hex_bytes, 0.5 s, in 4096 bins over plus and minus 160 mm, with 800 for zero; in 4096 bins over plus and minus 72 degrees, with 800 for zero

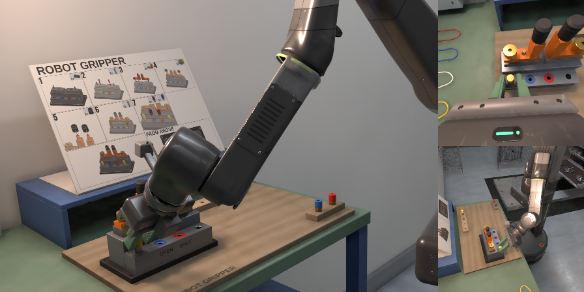R -160 368 832, -45 75 48, 73 0 68, 23. Base. Camera 1308, -2 25 97, 100 6 0

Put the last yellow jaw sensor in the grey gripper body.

8217FD743800800800C95800800800
